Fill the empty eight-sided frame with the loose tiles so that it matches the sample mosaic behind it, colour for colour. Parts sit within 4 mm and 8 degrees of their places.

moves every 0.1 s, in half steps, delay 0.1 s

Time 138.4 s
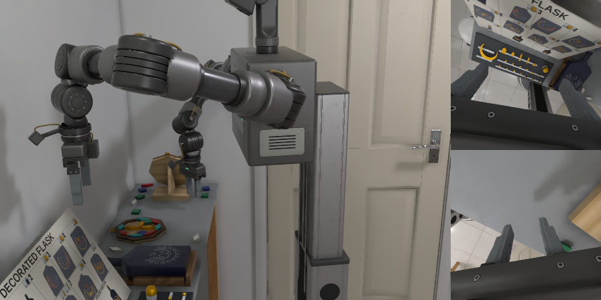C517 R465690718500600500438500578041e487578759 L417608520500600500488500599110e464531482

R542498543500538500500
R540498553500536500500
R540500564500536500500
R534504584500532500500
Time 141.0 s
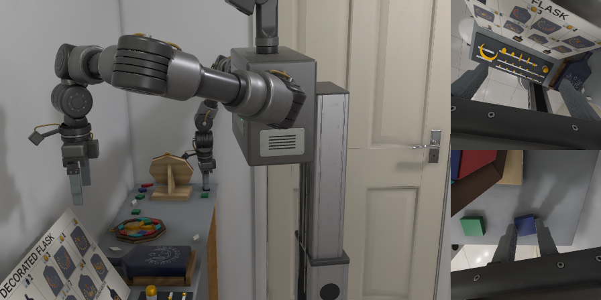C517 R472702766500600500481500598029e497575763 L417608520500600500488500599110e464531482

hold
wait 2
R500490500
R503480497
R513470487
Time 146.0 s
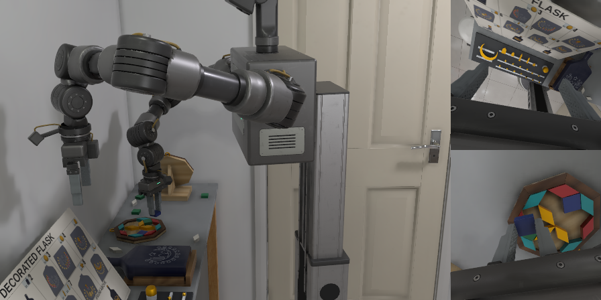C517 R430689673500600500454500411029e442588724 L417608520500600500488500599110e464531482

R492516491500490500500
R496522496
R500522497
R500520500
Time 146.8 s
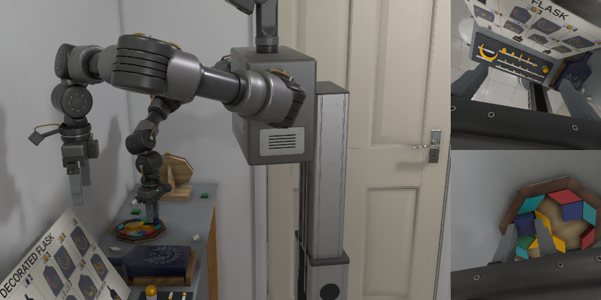C517 R429696672500600500458500409029e442593722 L417608520500600500488500599110e464531482

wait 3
R501500499
R500502497500498500500
R500504497
R500504500
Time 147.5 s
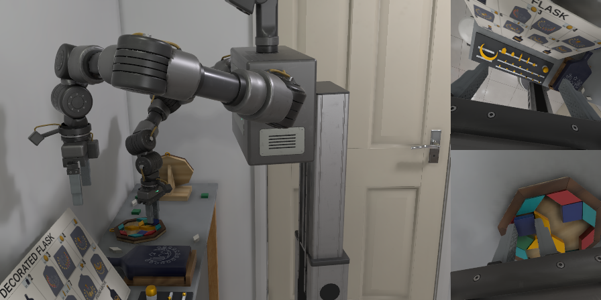C517 R429696672500600500458500409029e442593721 L417608520500600500488500599110e464531482

R500504500
R500504500
R501506499
R503506500
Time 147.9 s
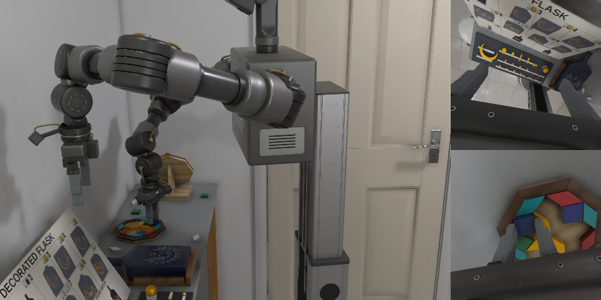C517 R429697671500600500458500409029e442594721 L417608520500600500488500599110e464531482

R503506500
R503504500
R501504499
hold
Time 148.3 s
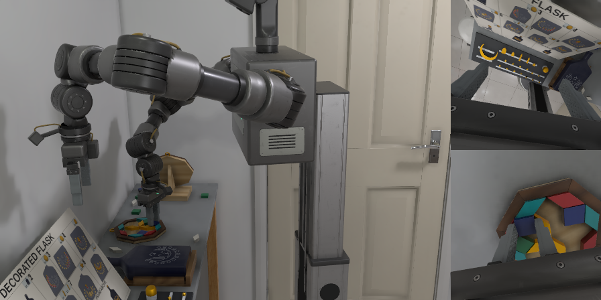C517 R430698671500600500458500409029e442594721 L417608520500600500488500599110e464531482

hold
hold
R501498501500500500515
R501498501500500500508
hold
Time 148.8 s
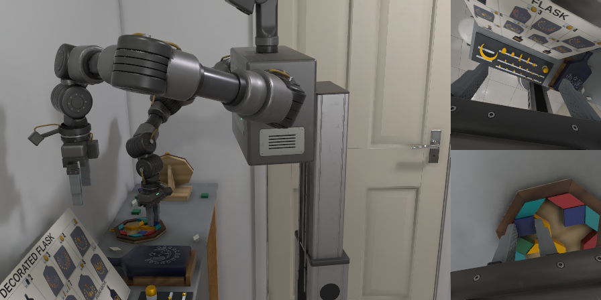C517 R430698671500600500459500409041e442594721 L417609520500600500488500599110e464531482

R500500500
hold
hold
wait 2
R500490500500500500504
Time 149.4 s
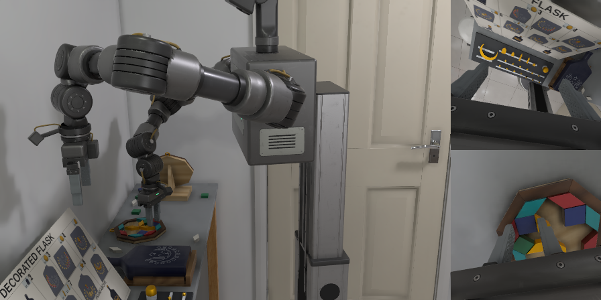C517 R430699671500600500458500409037e442594721 L417609520500600500488500599110e464531482

R499480499e493482501
R497466503500504500500
R493458507500510500500
R487468521500520500500
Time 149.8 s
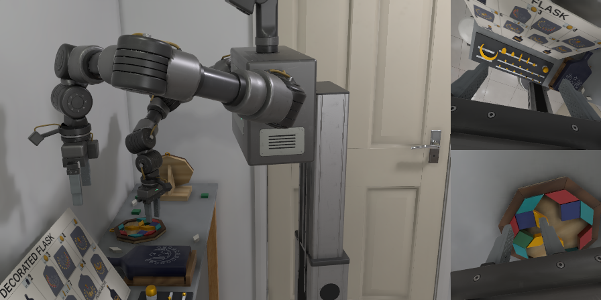C517 R429692672500600500455500410041e442590722 L417609520500600500488500599110e464531482

R481486532500530500500
R480498539500536500500
R480500539500536500500
R477500536500536500500
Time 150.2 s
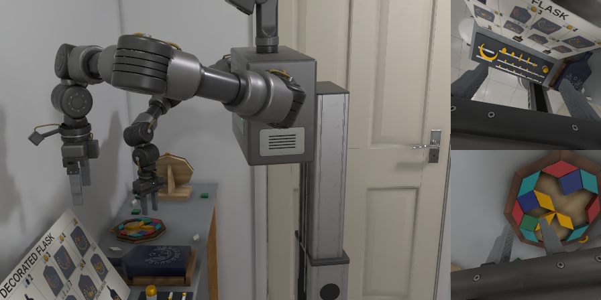C517 R425690679500600500436500424041e444588727 L417608520500600500488500599110e464531482

R476500535500538500500
R476500535500538500500
R477500536500536500500
R475500538500536500500
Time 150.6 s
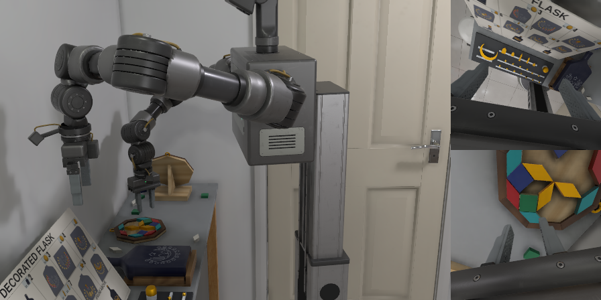C517 R420690687500600500417500444041e447588730 L417609520500600500488500599110e464531482

R475500538500538500500
R475498538500536500500
R474498539500536500500
R475498538500536500500
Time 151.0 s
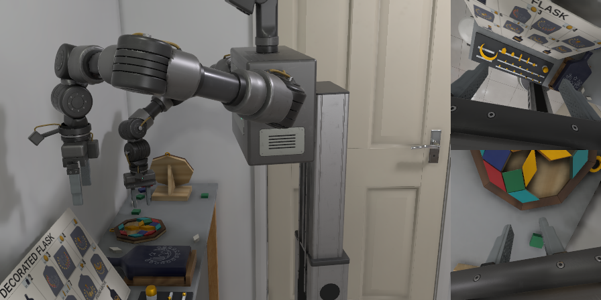C517 R414690695500600500405500468041e449587733 L417608520500600500488500599110e464531482

R478498535501536501500e503494506
R481500535501534501500e503494506
R483500534500530500500
R483500531500528500500
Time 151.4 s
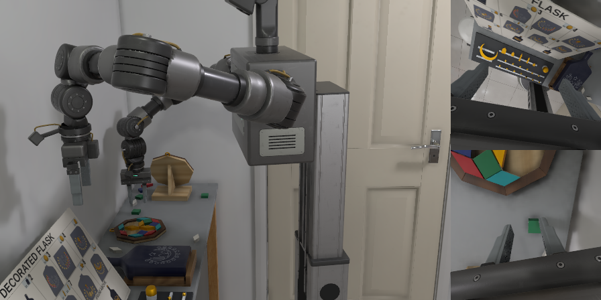C517 R410690703500600500400500492041e450586734 L417609520500600500488500599110e464531482

R483502528500526500500
R487514524500522500500
R491526520500518500500
R494536511500510500500
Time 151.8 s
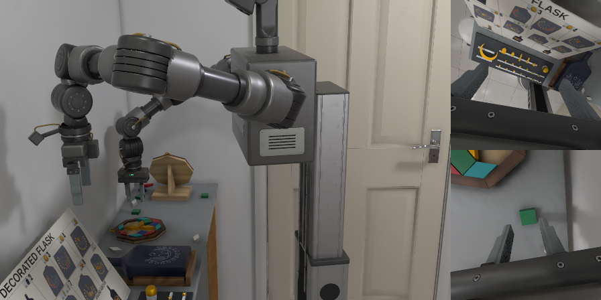C517 R407693708500600500400500509041e450588733 L417608520500600500488500599110e464531482

R497538503
R499534499501502501500
R499526499
R501518499500500500500
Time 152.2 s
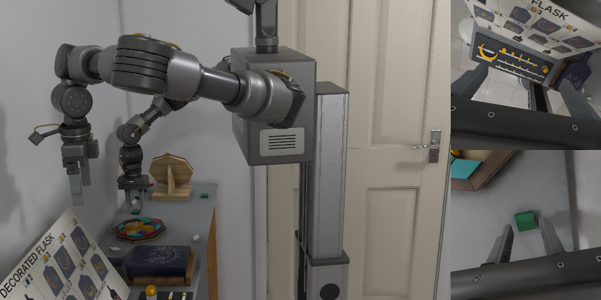C517 R407700708500600500401500511041e449593731 L417608520500600500488500599110e464531482

R501512499
hold
hold
hold
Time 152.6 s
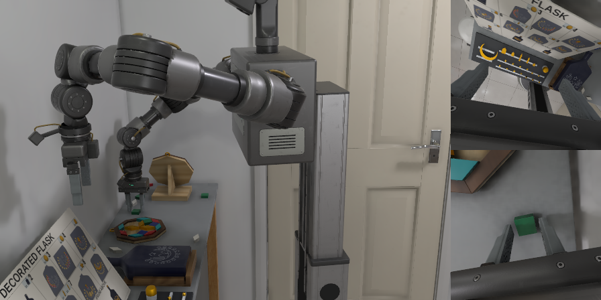C517 R407702708500600500401500511041e449594730 L417608520500600500488500599110e464531482

R500500500500500500483
hold
hold
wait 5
R500492500
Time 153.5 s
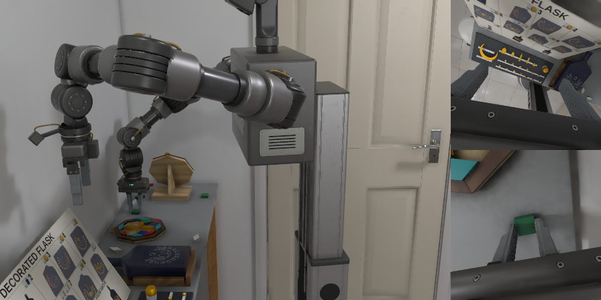C517 R407702708500600500401500511029e449594730 L417608520500600500488500599110e464531482

R500480500
R501462499
R502450490500498500500
R505452465500490500500
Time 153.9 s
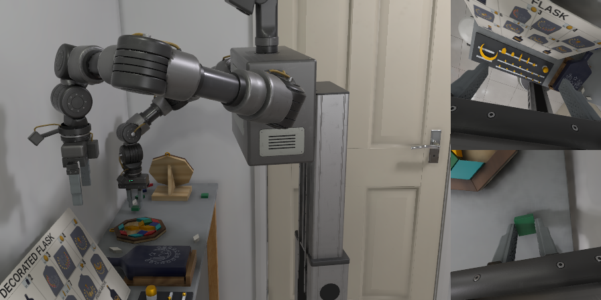C517 R407695707500600500401500510029e450590733 L417608520500600500488500599110e464531482

R506464438500484500500
R507480418500480500500e472492471
R507492412500478500500
R510498415501478499500
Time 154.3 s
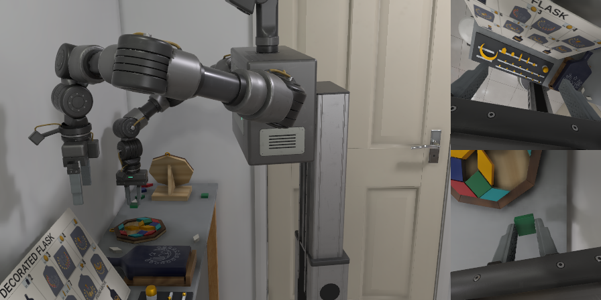C517 R408690692499600500400499497029e445588728 L417608520500600500488500599110e463531482

R512498421501480499500
R509496427499482499500
R506496432499484499500
R505496434500484500500
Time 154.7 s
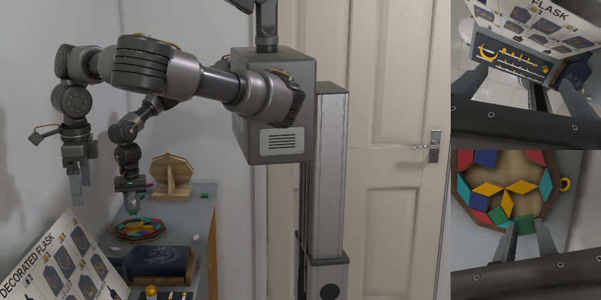C517 R410689677500600500401500483029e440590720 L417608520500600500488500599110e463531482

R504498438500484500500
R504498443500486500500
R502498448499486501500
R505498453500488500500e482500467
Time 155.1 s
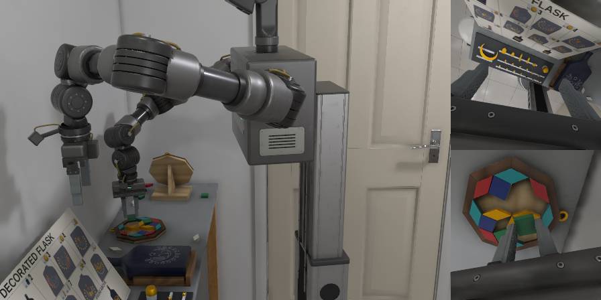C517 R411689664500600500404500473029e436591712 L417609520500600500488500599110e463531482

R508502459500490500500e483500469
R506508466500492500500
R505516476500494500500
R503520486500496500500
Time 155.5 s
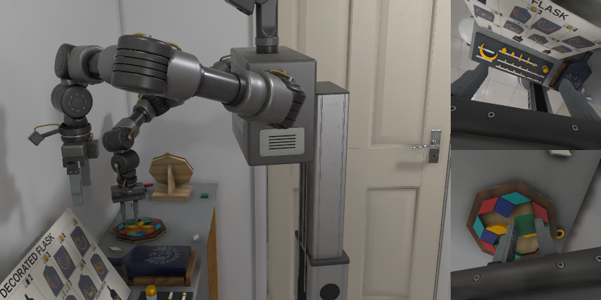C517 R412691657500600500406500467029e433593706 L417608520500600500488500599110e464531482

R500522494
R499520499
R500516500
R501510501
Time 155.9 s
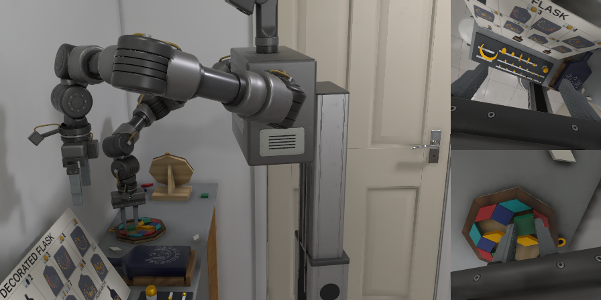C517 R412695656500600500406500466029e433595704 L417608520500600500488500599110e464531482

R501506501
hold
R500500500
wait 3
R501502499
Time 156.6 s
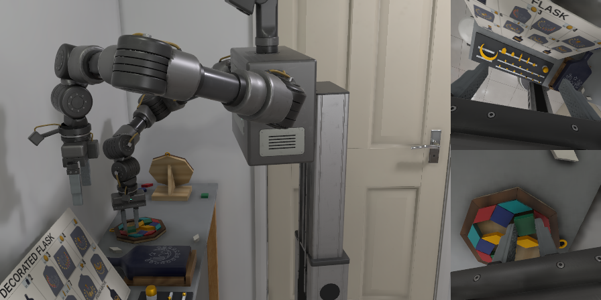C517 R412695656500600500406500466029e434596704 L417608520500600500488500599110e464531482

R500506497
R500506497
R501506499
hold
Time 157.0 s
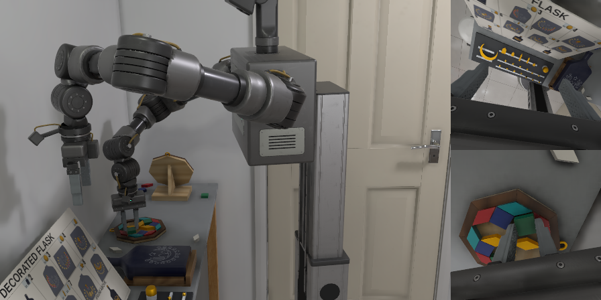C517 R412697656500600500406500466029e434596703 L417608520500600500488500599110e464531482

R500504500
R499504499
R499506499
R499508499
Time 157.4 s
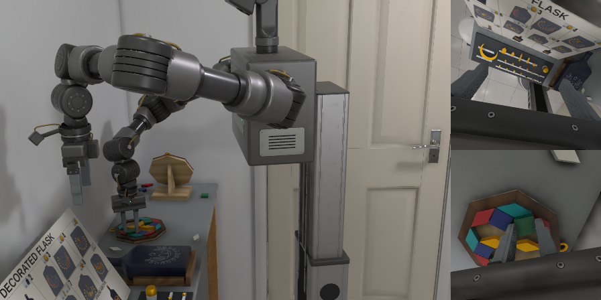C517 R412698655500600500406500466029e434597703 L417608520500600500488500599110e464531482

R499508499
hold
hold
hold
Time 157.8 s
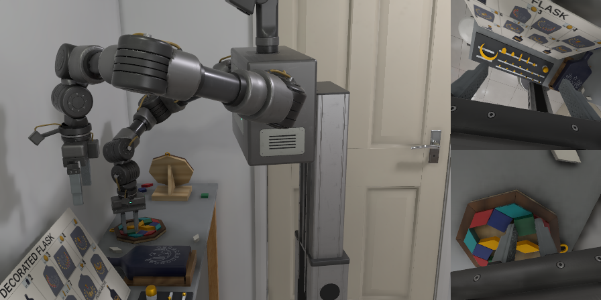C517 R412698656500600500406500466029e434597703 L418608520500600500488500599110e464531482

R500504497500498500500
R501502496
hold
R501500496
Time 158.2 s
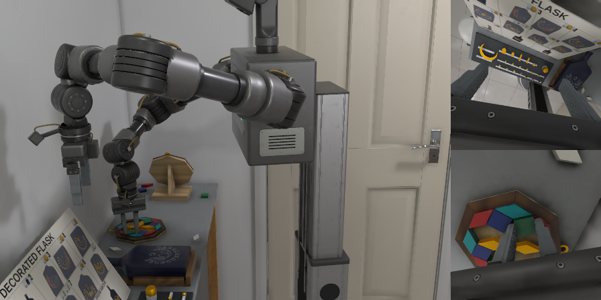C517 R412699655500600500406500465029e434598702 L417608520500600500488500599110e464531482

hold
hold
hold
hold
R501498499
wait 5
R500500500500500500515
R500498500500500500508
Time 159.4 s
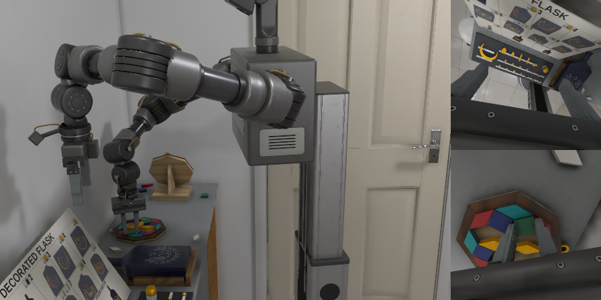C517 R412699655500600500406500465029e434598702 L417608520500600500488500599110e464531482

hold
hold
hold
hold
R501492499500500500495
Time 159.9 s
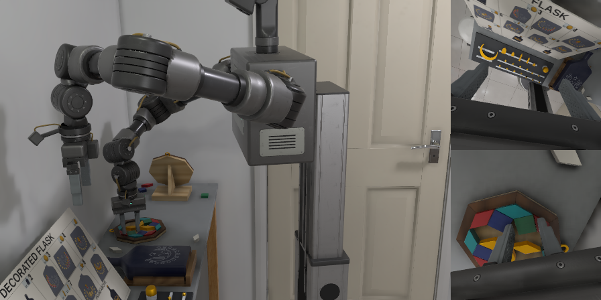C517 R412698655500600500406500465037e434598702 L417608520500600500488500599110e464531482

R503482497
R510472496500506500500
R520468492500514500500
R534480481500522500500
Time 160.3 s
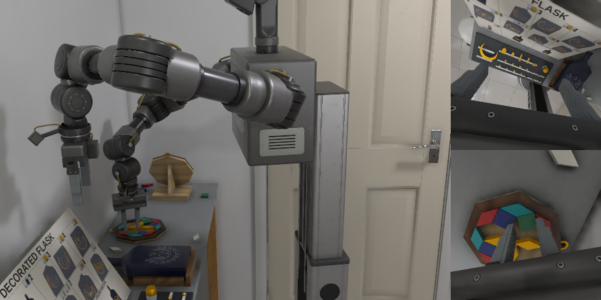C517 R414693654500600500405500470032e433596704 L417609520500600500488500599110e464531482

R547496474500530500500
R556504471500534500500
R556504468500536500500
R557504470500538500500
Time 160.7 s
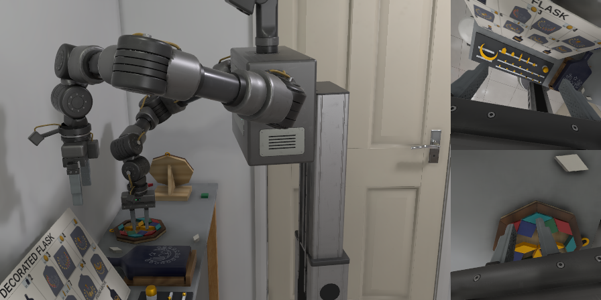C517 R425693648499600500400499493032e435600702 L417608520500600500488500599110e464531482

R557506470499538499500e502518482
R557506470499538499500e493504476
R558504468500538500500e491502467
R558502468500536500500e488500462
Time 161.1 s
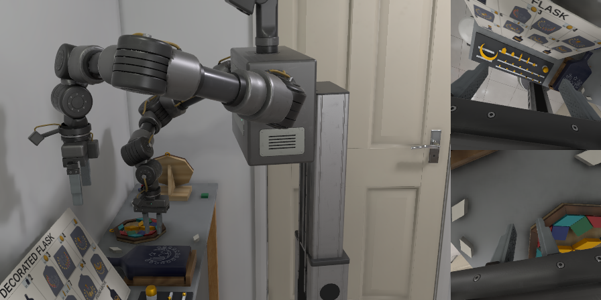C517 R437694641499600500402499521032e434602697 L417608520500600500488500599110e464531482

R557504470500536500500e489504460
R554504470500534500500e491504459
R551504472500532500500e492502457
R547502477499530499500e496506465
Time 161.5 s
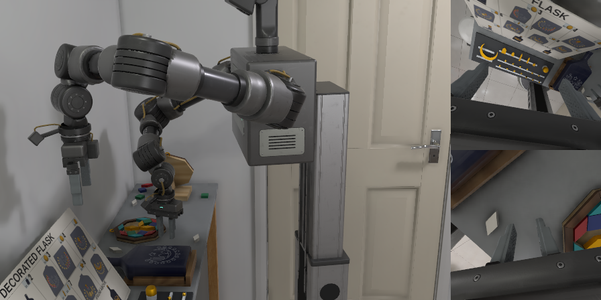C517 R448695635499600500410499544032e432602689 L417608520500600500488500599110e464531482

R543502481499528499500e499512470
R537502483501524499500e498508469
R534504483501520499500e495500463
R528512486500514500500e499506470
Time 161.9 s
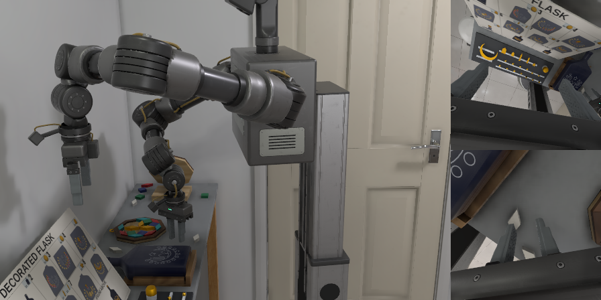C517 R456696632500600500420500560032e431604682 L417608520500600500488500599110e464531482

R524522488
R516526493
R506524497500500500500
R501518499
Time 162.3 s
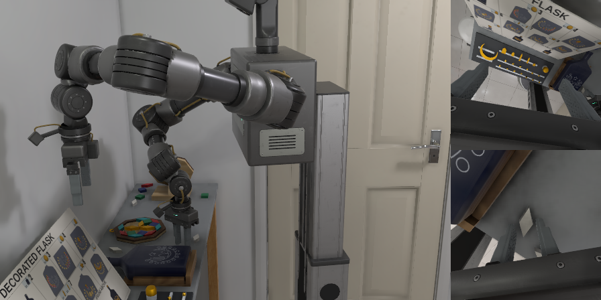C517 R460701630500600500422499562032e433608679 L417608520500600500488500599110e464531482

R500512500
hold
hold
hold
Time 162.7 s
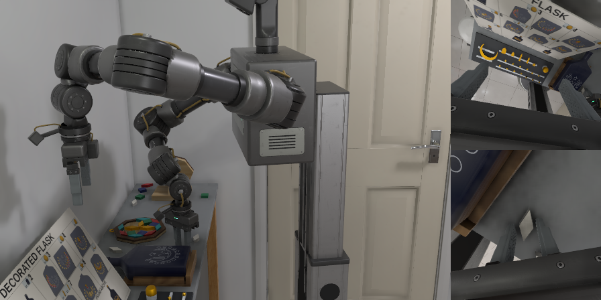C517 R460702630500600500422499562032e433609679 L417608520500600500488500599110e464531482

hold
R500500500500500500484
hold
hold
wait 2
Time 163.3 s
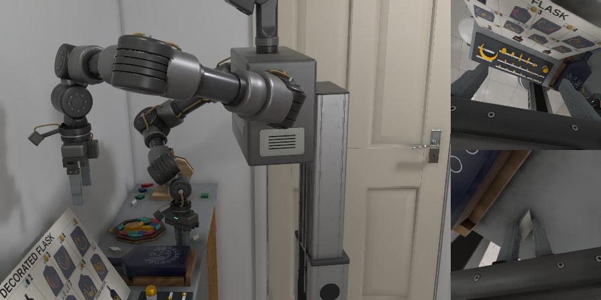C517 R460702630500600500422500562020e433609679 L417608520500600500488500599110e464531482

R500500500500500500495
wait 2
R500490500
R497480503
R489470511
R477464522
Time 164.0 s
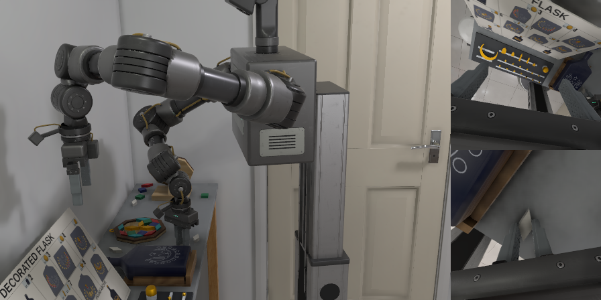C517 R459698631499600500422499562020e432606680 L417609520500600500488500599110e464531482

R461466541500498500500
R448470556500494500500
R445480564500490500500e499456576
R445490567500490500500e505462574
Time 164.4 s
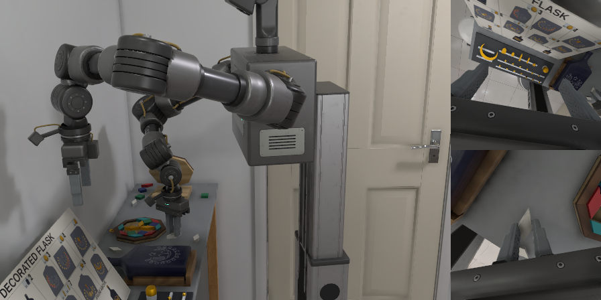C517 R449692641499600500419499559020e431598693 L417608520500600500488500599110e464531482

R445496564500490500500
R448496559500488500500
R451494556500488500500
R456494552500490500500
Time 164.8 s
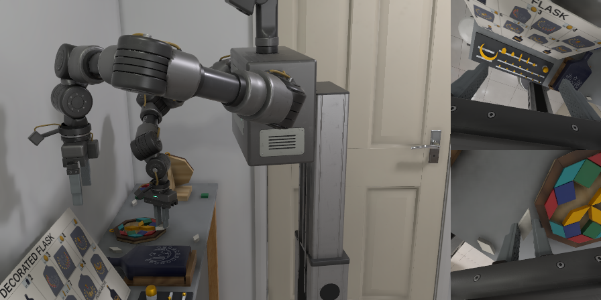C517 R438691654500600500415500552020e433592707 L417608520500600500488500599110e464531482

R460494548500492500500
R464496543500492500500
R466498542500492500500
R467498538500492500500
